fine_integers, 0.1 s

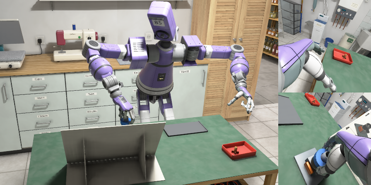R 508 -325 920, 0 0 -100, 80 60 0, 55, tips 15 11 125, 24 80 125, 7 81 125, -10 42 56. L 529 318 955, 40 -66 -64, -85 -52 0, 96, tips 15 12 123, 24 -106 124, 7 -106 126, -10 -40 66. Base. Camera 1861 -552 1650, -90 20 -38, 20 98 2
50807,-32520,92010,-14023,-28108,10,5505,1479,1082,12456,2383,8048,12505,670,8127,12500,-1014,4238,5595,52906,31774,95499,21968,-12250,10320,9600,1458,1237,12293,2394,-10597,12423,659,-10627,12560,-967,-4039,6570,0,0,0

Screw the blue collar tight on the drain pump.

50854,-32536,91983,-13071,-28571,-3,5723,1584,990,12455,2382,8295,12505,670,8370,12499,-1017,4179,5650,52915,31781,95501,21970,-12250,10320,9600,1464,1237,12304,2387,-10597,12442,655,-10648,12557,-967,-4068,6525,-3,-4,-1
